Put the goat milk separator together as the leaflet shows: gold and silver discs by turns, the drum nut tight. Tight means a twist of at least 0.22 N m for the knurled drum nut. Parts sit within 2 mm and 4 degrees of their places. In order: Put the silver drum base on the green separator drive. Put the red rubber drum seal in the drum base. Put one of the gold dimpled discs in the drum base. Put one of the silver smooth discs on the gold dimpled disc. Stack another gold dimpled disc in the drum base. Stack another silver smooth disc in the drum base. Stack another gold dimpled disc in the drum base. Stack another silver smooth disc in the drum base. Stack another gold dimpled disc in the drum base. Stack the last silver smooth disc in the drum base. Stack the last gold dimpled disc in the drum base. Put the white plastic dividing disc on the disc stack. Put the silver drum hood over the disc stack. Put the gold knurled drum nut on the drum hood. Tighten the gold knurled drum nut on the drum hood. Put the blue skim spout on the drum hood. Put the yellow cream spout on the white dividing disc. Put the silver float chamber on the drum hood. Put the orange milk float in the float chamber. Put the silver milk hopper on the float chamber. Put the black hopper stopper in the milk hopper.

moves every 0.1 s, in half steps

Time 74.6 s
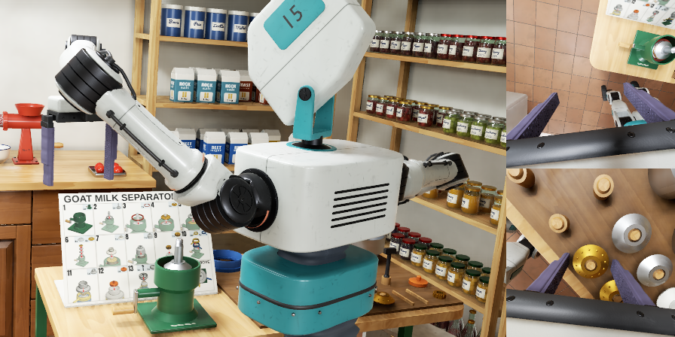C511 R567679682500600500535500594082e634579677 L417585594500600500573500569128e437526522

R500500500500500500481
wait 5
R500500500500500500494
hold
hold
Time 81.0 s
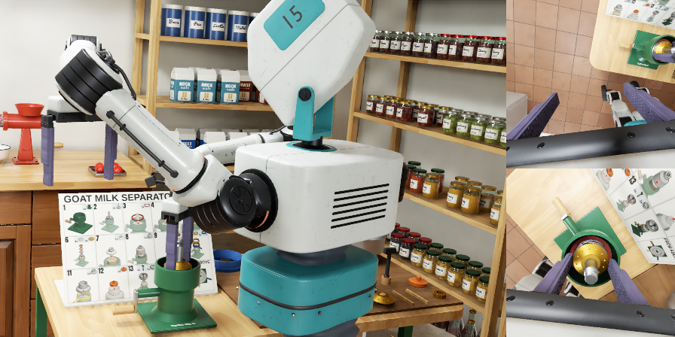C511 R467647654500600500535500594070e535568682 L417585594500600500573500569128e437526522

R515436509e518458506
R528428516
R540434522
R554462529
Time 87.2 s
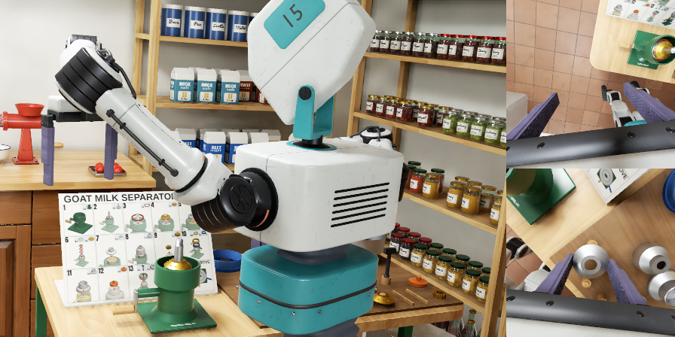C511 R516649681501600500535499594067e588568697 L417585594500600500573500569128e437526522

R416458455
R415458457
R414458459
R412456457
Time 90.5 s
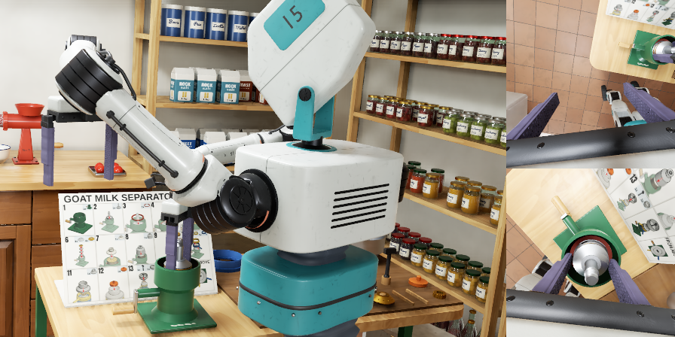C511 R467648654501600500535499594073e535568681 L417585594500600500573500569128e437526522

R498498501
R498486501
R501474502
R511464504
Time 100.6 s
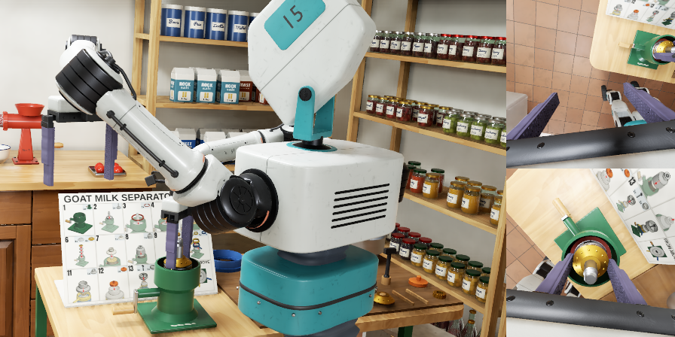C511 R466647654500600500535500593067e535566681 L418585594500600500573500569128e437526522

hold
hold
R500492500
R498482501
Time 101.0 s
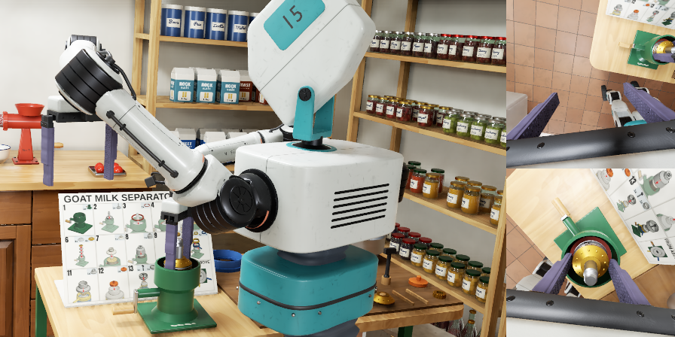C511 R466648654500600500535500593073e535566681 L417585594500600500573500569128e437526522

R507462505500500500509
R517438509
R531430514
R545440521
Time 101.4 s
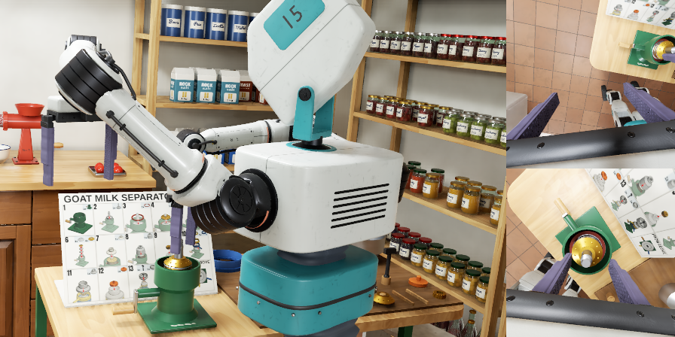C511 R470636656500600500535500594074e540560683 L417585594500600500573500569128e437526522

R558466528
R569496535
R576518542
R582528545
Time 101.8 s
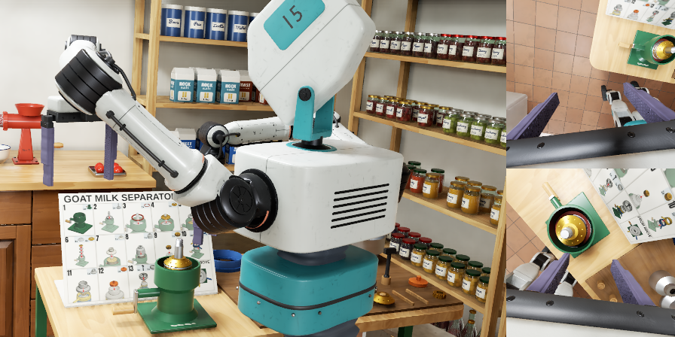C511 R484633664499600500536500593082e555559691 L417585594500600500573500569128e437526522

R586534544
R589536545
R590536546e589512516
R590534546
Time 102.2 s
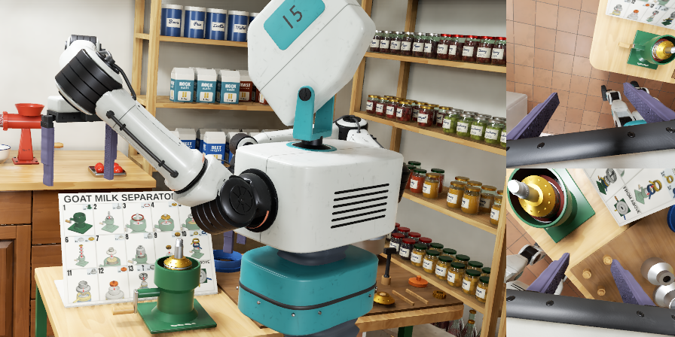C511 R504641674500600500535501593082e575562696 L417585594500600500573500569128e437526522

R589532545
R588534543
R586534541
R588534540
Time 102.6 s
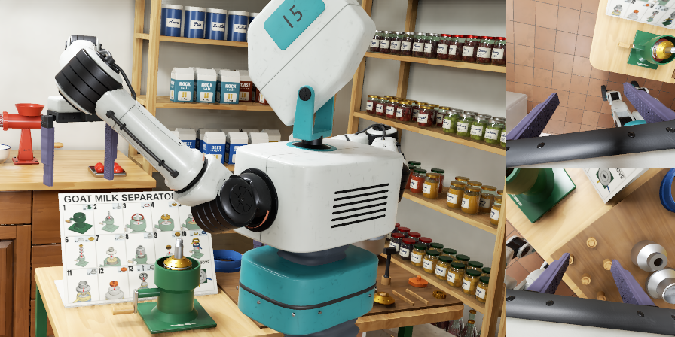C511 R523648683499600499535501593082e596567696 L417585594500600500573500569128e437526522

R592534542
R592532545
R590532546
R590532546
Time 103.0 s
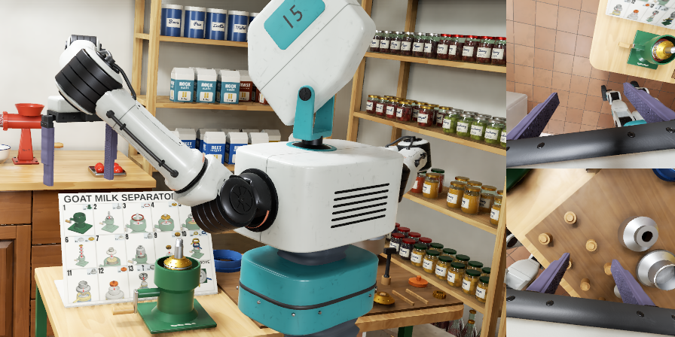C511 R543656693500600499535501594082e617573690 L417585594500600500573500569128e437526522

R590534546
R589536545
R589536545
R587534546
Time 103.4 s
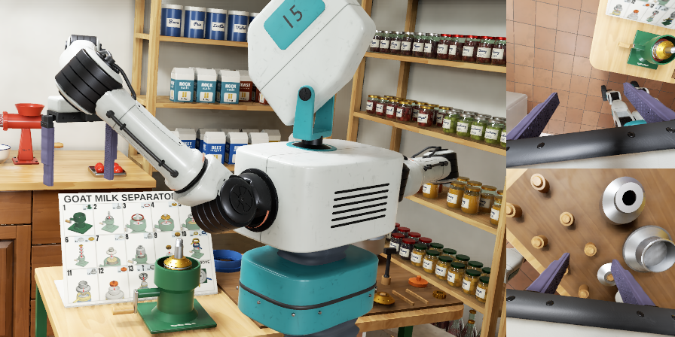C511 R563663703500600499535501594082e632577680 L417585594500600500573500569128e437526522

R581530541
R569526532
R549522523
R527522512
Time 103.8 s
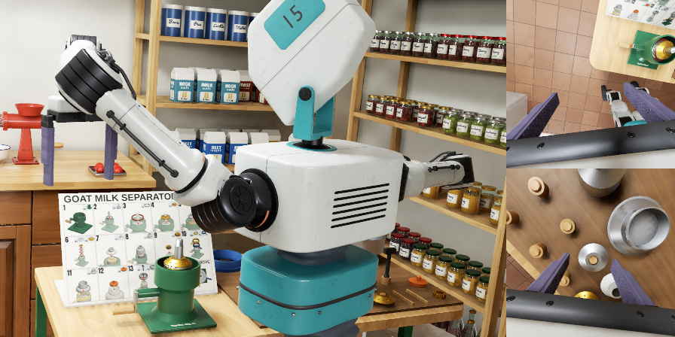C511 R578669711500600499535501594082e638578674 L418585594500600500573500569128e437526522

R509516505502500499500
R502508503
hold
hold
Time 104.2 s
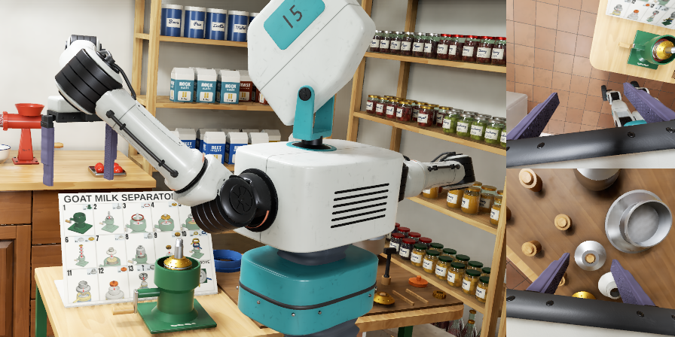C511 R579672711500600500535500594082e638578674 L417585594500600500573500569128e437526522

hold
R499506498
R497514500
R497524500
R498530501
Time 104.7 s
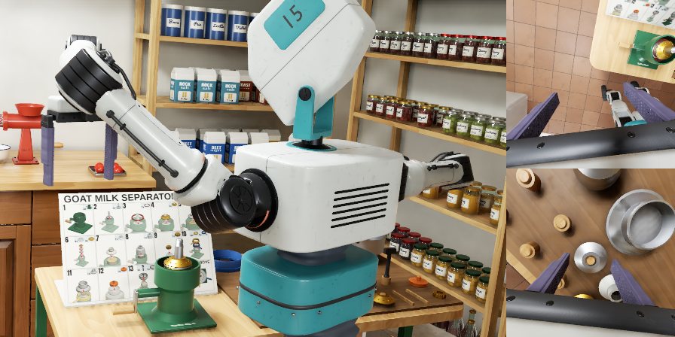C511 R579675711500600500535500594082e637578675 L417585594500600500573500569128e437526522

R500526500
R500518500
R500510500
hold
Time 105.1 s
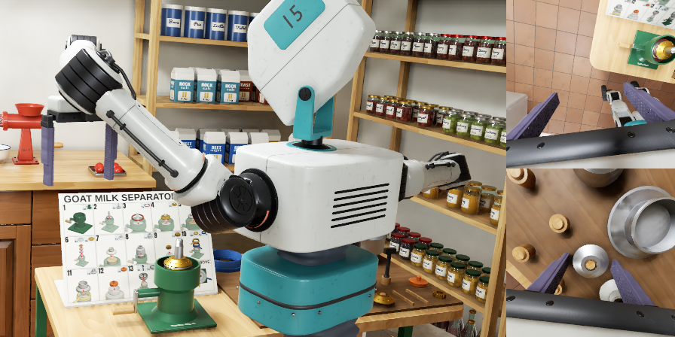C511 R579679711500600500535500594082e636578676 L417585594500600500573500569128e437526522

hold
R500500500500500500481
hold
hold
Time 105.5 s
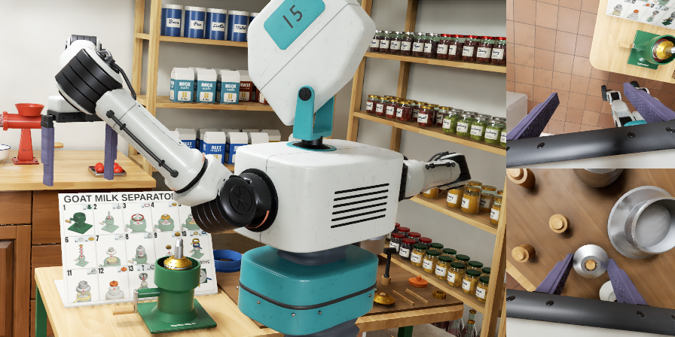C511 R579679711500600500535500594067e636578676 L417585594500600500573500569128e437526522

hold
hold
R500500500500500500494
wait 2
R500488500
R500474500
R495456497
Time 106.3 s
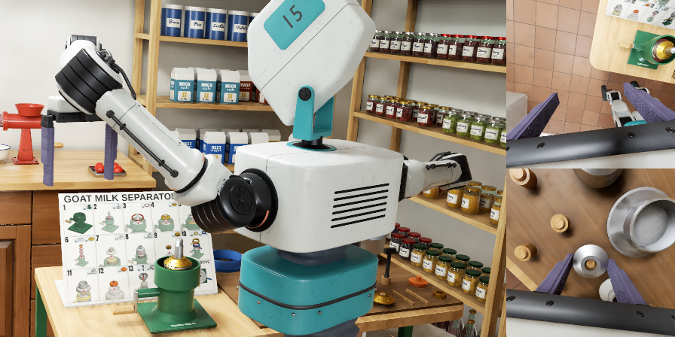C511 R579676711500600500535500594067e637578675 L417585594500600500573500569128e437526522

R484442492
R462446481
R442458472
R423466464
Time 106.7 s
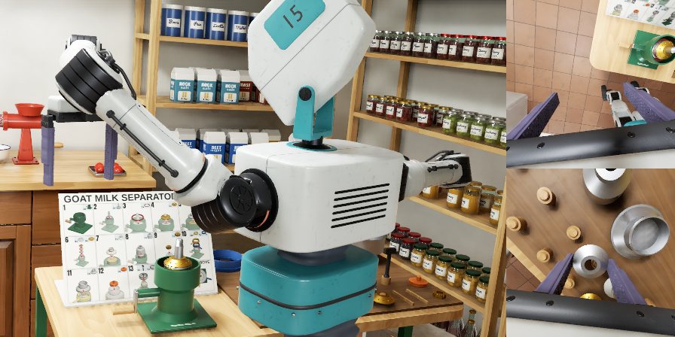C511 R571665707500600500535500594067e636578676 L417585594500600500573500569128e437526522

R414466459e452486543
R411464455e442482543
R412462457e435478544
R412466453
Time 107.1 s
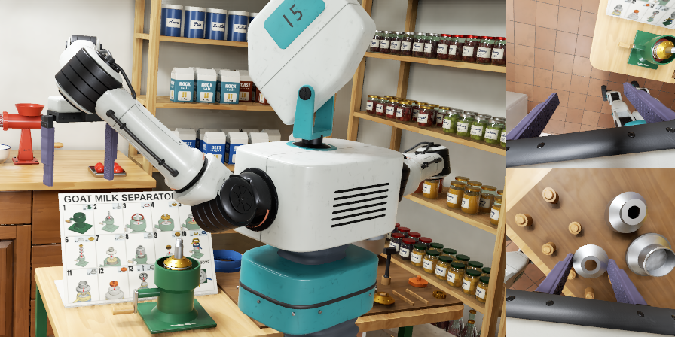C511 R552657698501600500535499594067e624574686 L417585594500600500573500569128e437526522

R410466454
R410468454
R411468455
R411466455
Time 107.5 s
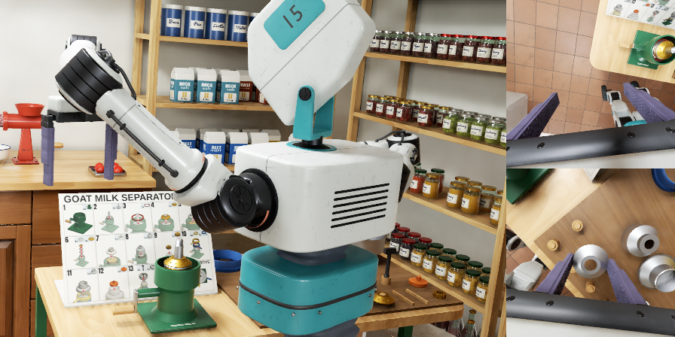C511 R532650688501600500535499593067e605569694 L417585594500600500573500569128e437526522

R413466454e410468518
R412466457
R412468457
R412468457
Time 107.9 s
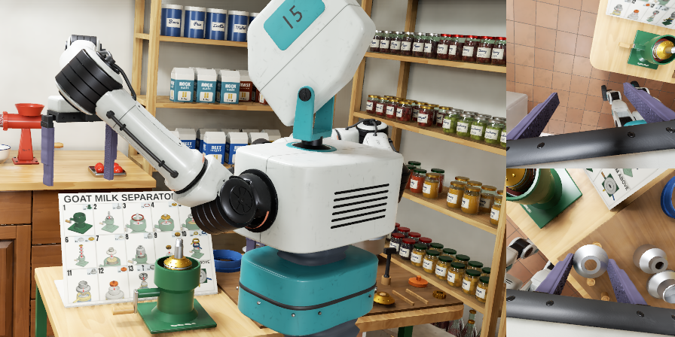C511 R513643678501600500535500593067e584563697 L417585594500600500573500569128e437526522

R412466457
R411466455
R413468454
R416466455
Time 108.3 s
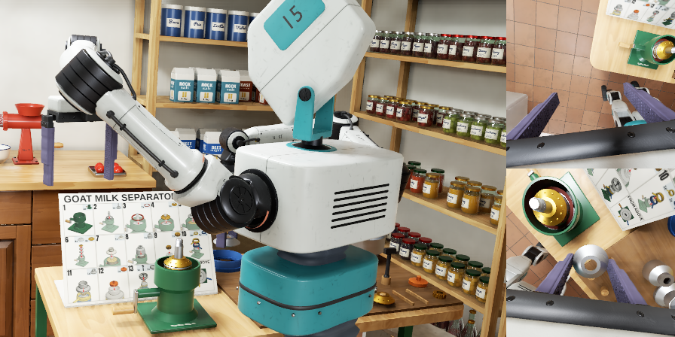C511 R493635668501600500535500594067e563560693 L417585594500600500573500569128e437526522

R414466456e414478466
R414470456
R415476457
R427490463
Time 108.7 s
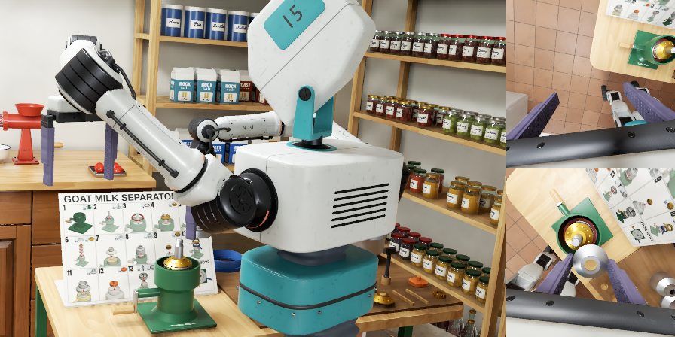C511 R475629658501600500535500593067e544556685 L417585594500600500573500569128e437526522

R445502472
R468512485
R486518496
R497514500
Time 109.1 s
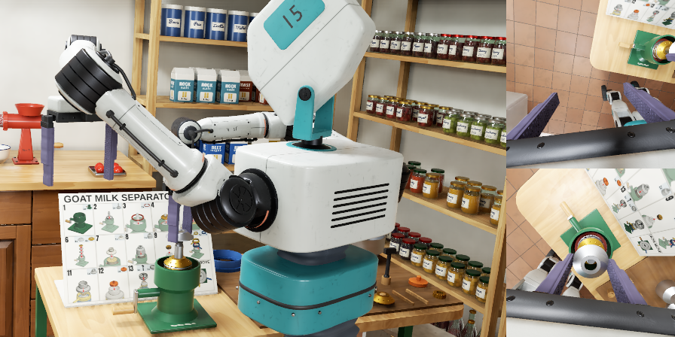C511 R466631654501600500535500594067e536558680 L417585594500600500573500569128e437526522

hold
R500500500
hold
R500502500
R500510503
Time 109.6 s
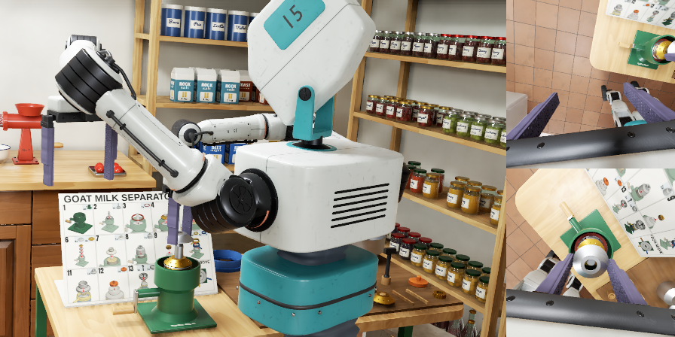C511 R466632654500600500535500594067e536558680 L417585594500600500573500569128e437526522

R500522503
R500536503
R498546501
R498548501
